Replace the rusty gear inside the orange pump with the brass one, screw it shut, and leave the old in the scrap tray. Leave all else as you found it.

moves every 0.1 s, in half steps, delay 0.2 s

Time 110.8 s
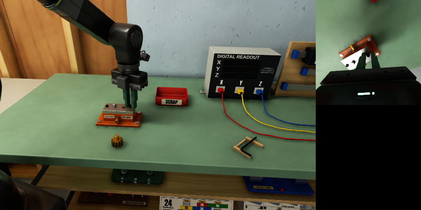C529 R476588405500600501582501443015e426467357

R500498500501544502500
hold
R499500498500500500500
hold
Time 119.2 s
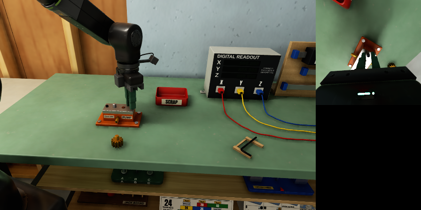C529 R476588405500600500546500411015e426467357

hold
hold
R499500498500500500497
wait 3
R499498498500500500497
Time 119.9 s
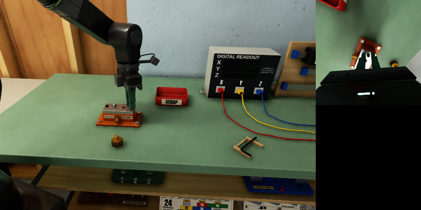C529 R476588405500600500542500409015e426467357

hold
R499498498500500500497
hold
hold
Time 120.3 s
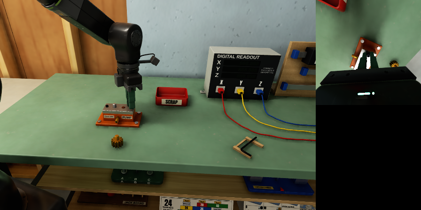C529 R476588405500600500542500409009e426467357

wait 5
R499498498502474499500
R499498498502430499500
R499498498500400500500
R499498498500392500500
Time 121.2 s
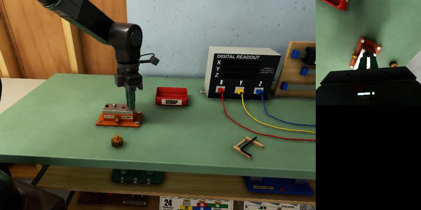C529 R476588405500600501549500413008e426467357

R499498498500390500500
R499498498499390498500
R499498498499390498500
R499498498500390500500
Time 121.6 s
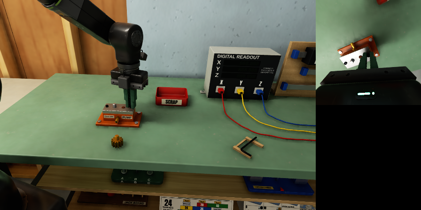C529 R476588405500600501596501474008e426467357

R499498498500390500500
R499498498500390497500
R499500498500390497500
R499500498500390500500
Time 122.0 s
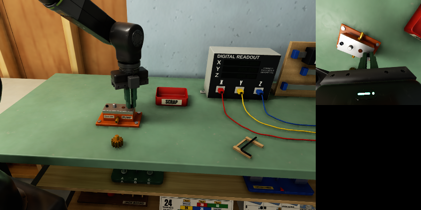C529 R477587405499600500584500554008e426467357

R499498498500390500500
R499498498500390500500
R499498498499390498500
R499500498500414500500
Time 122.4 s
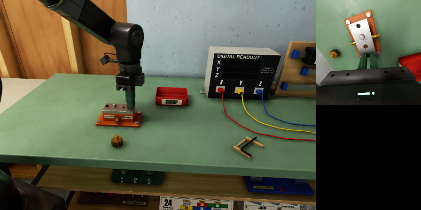C529 R477587405500600500516500599008e426467357

R499498498500458500500
hold
R499498498502500499500
hold
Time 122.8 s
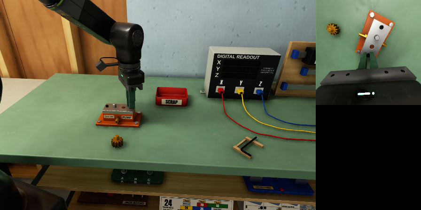C529 R477587405500600500458500591008e426467357

hold
R499496498500500500500
hold
hold
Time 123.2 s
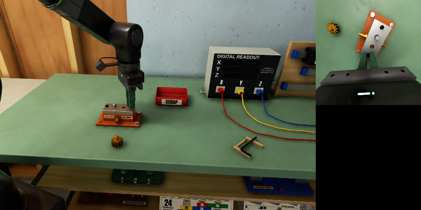C529 R477587405500600500457500590008e426467357

R499498498
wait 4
R499498498
R499496498
hold
hold
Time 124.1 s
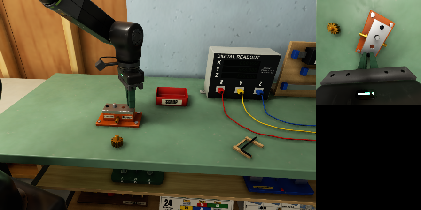C529 R477587405500600500457500590008e426467357

R499498498
R499496498
hold
hold
hold
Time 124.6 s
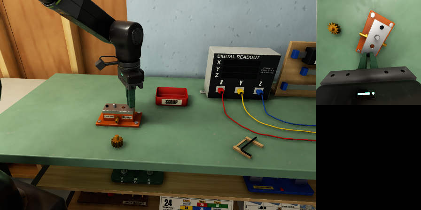C529 R477586405500600500457500590008e426467356

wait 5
R498500501
hold
R499502498
hold
R499500498
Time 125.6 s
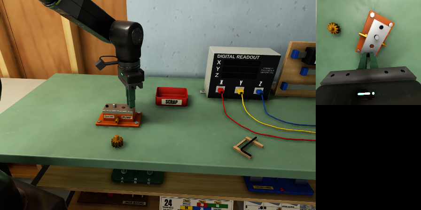C529 R477586406500600500457500590008e426467357

hold
hold
R499498498500500500507
hold
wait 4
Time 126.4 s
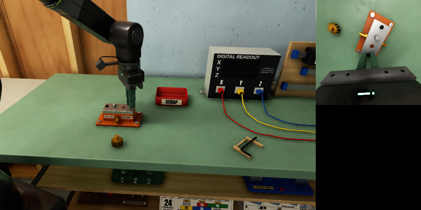C529 R477587405500600500457500590015e426467357

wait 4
R497496500500508500500
R497492500500516500500
R499488498500524500500
R499486498500530500500
R497486500500534500500
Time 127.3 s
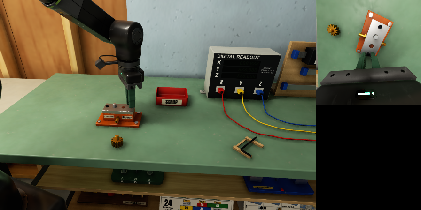C529 R476586406500600500463500593015e426467356

R494488499500534500500
R490492500500534500500
R487496499499534498500
R484498499499534498500
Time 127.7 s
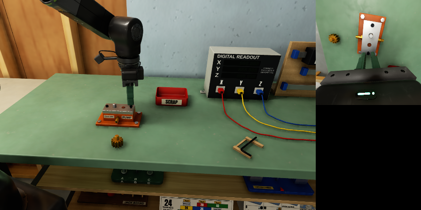C529 R476583405500600500487500599015e425466355

R483500500500534500500
R481500501500532500500
R483500500500532500500
R483500500500534500500
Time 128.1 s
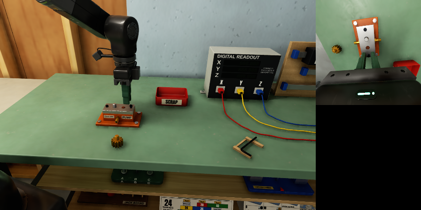C529 R473583406500600499513500599015e423466354

R483498500500534500500
R482498498500534500500
R482498498500534500500
R483500500500534500500
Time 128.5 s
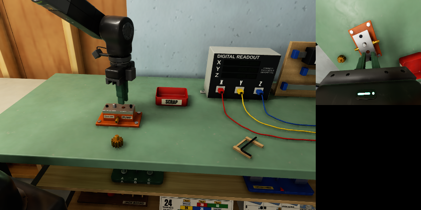C529 R470583406500600499537501593015e421465354

R483500500500534500500
R483498500500534500500
R483498500500534500500
R484500499500534500500
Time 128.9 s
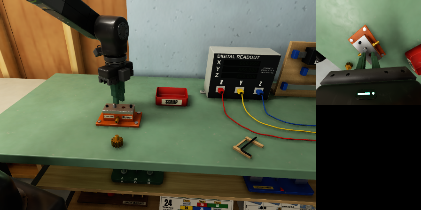C529 R466583406500600499560501580015e419465353

R484498499500534500500
R482498498500532500500
R482498498500532500500
R484500499502534499500
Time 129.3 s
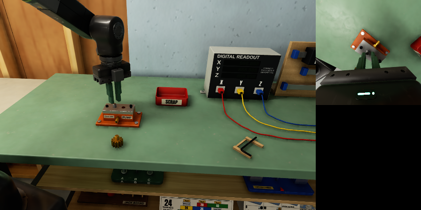C529 R463583406500600499579500561015e418464352

R486500501502534499500
R484500499500534500500
R484500499500534500500
R486502501501534502500
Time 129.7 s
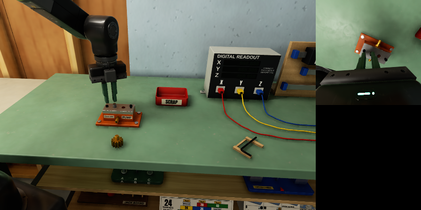C529 R459583406501600499592500539015e416464351

R487502499501534502500
R492504499500534500500
R496506498500532500500
R499506498500524500500
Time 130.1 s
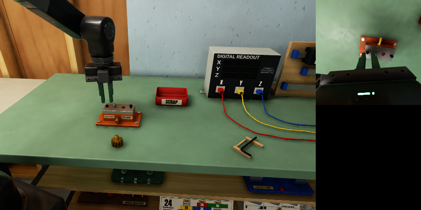C529 R456584406500600500599500514015e415463351

R500504500500516500500
R500502500500508500500
hold
hold
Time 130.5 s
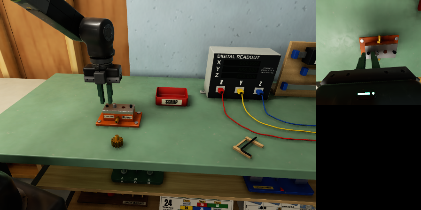C529 R455585406500600499600500495015e415464351

hold
R499500498
R499502498
R498504497
R499506496
R499506496
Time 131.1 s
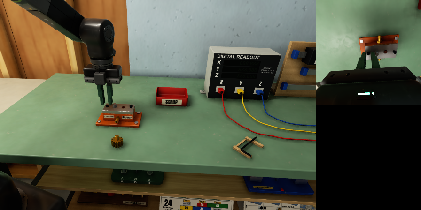C529 R455585406500600499600500494015e415464352

R498506497
R499506498
R500506500
R499504498
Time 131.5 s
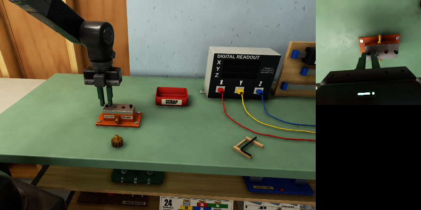C529 R455587406500600499600500494015e416464352

hold
hold
hold
R500500500
R500502500
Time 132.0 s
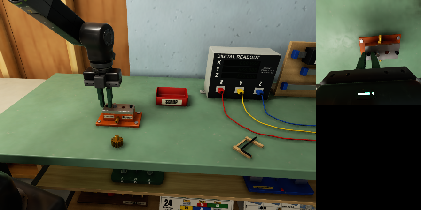C529 R455588406500600499600500494015e416464353

hold
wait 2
R500500500500500500497
hold
R499498498
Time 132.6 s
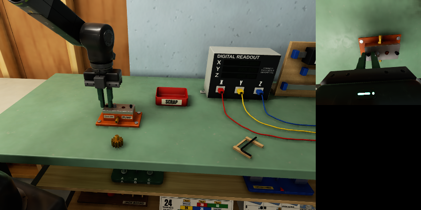C529 R455588406500600499600500494015e416464353

R499498498500500500497
R499498498500500500497
R499500498500500500497
hold
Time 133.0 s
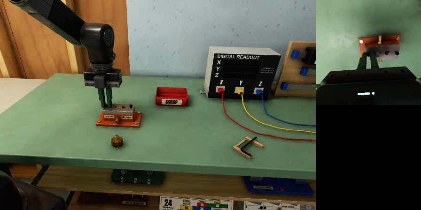C529 R455588406500600499600500494009e416464353

hold
R499500498
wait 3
R499500498500490500500
R499500498500474500500
R499498498501464502500
R499498498501460502500
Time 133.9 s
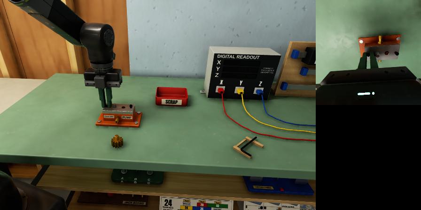C529 R455588406500600499600500497009e416464353

R499498498500458500500
R499498498500458500500
R499498498500460500500
R499498498500460500500
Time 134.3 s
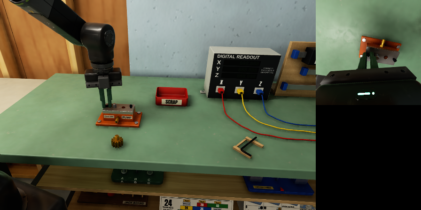C529 R456588406500600500597501526009e416464353

R499498498500460500500
R499498498500460500500
R499498498502460499500
R499498498502460499500
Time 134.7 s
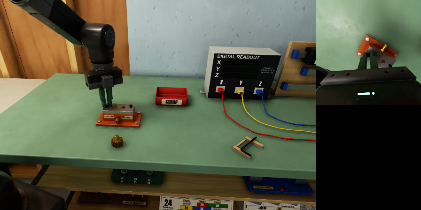C529 R456588406500600499584501554009e416464353

R499498498500460500500
R499498498500462500500
R499498498500478500500
hold
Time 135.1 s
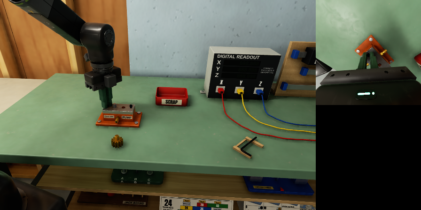C529 R456588406500600500563500577009e416464353

hold
R499498498500492500500
R499498498500454500500
R500498500500414500500
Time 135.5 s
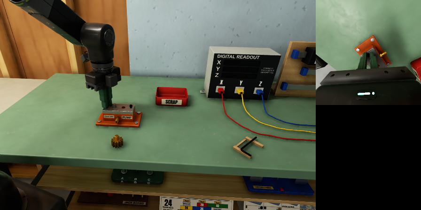C529 R456588406500600500555500583009e416464353

R500498500500398500500
R500498500500394500500
R498498501500392500500
R497498500503400500500
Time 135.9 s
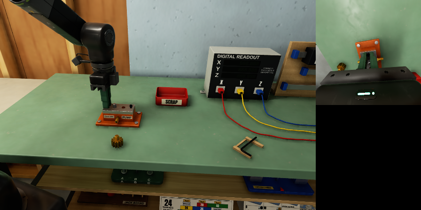C529 R456588407500600500505500600009e416464354

R499498498503438500500
R499498498500478500500
hold
hold
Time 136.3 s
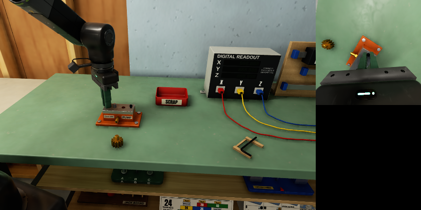C529 R456588407500600501442499581009e416464353

R499496498
hold
R500496500
hold
hold
R499498498500500500507
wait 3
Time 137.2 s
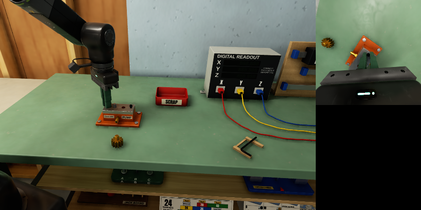C529 R456588407500600500440500580009e416464354

R499500498
hold
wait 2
R499498498500526500500
R499498498500574500500
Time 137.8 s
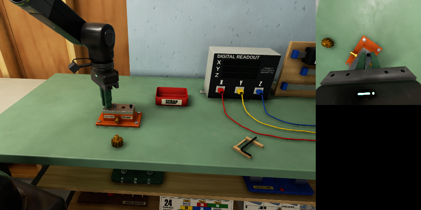C529 R456588407500600500440500580016e416464354

R499500498500608500500
R499500498500618500500
R499498498500618500500
R499498498500618500500
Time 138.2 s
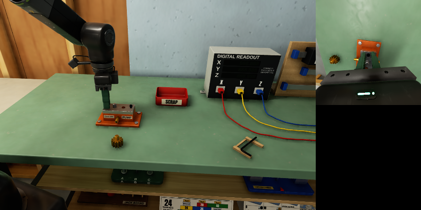C529 R456588407500600500495500600016e416464354

R499500498500618500500
R500500500498618501500
R500498500498618501500
R499498498500618500500
